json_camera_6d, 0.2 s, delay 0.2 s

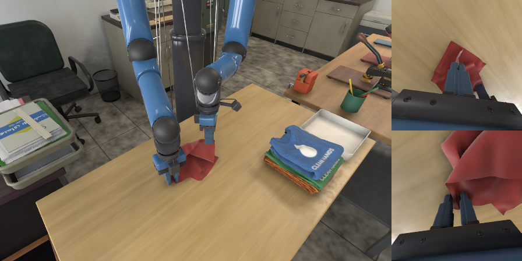R -82 165 773, 0 75 66, 88 -31 35, 18. L 47 32 784, 5 79 61, -15 61 -78, 2. Base. Camera 650, 0 -75 -66
{"right": {"position": [-0.082, 0.165, 0.773], "rotation": [-0.469, -0.587, 0.660, 0.883, -0.312, 0.350], "gripper": 0.018}, "left": {"position": [0.047, 0.032, 0.784], "rotation": [0.987, 0.051, -0.152, -0.151, 0.613, -0.775], "gripper": 0.002}, "base": [0.000, 0.000, 0.000]}

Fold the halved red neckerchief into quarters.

{"right": {"position": [-0.078, 0.165, 0.776], "rotation": [-0.469, -0.589, 0.658, 0.883, -0.306, 0.355], "gripper": 0.007}, "left": {"position": [0.047, 0.032, 0.784], "rotation": [0.987, 0.053, -0.152, -0.152, 0.614, -0.775], "gripper": 0.002}, "base": [0.000, 0.000, 0.000]}
